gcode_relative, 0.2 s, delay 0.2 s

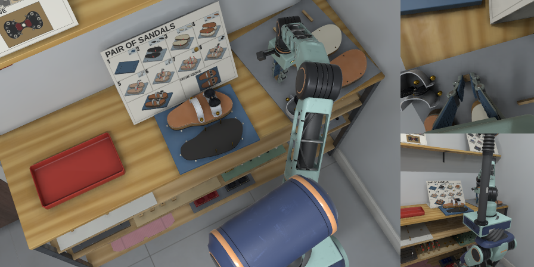R 525 -277 29, 0 0 -100, 99 12 0, 17. Base. Camera -124 277 1428, 38 -13 -92, -44 -90 -5

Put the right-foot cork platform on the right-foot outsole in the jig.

G91 G1 X1.9 Y3.7 Z0.0 A0.0 B0.0 C-0.5 S9.0
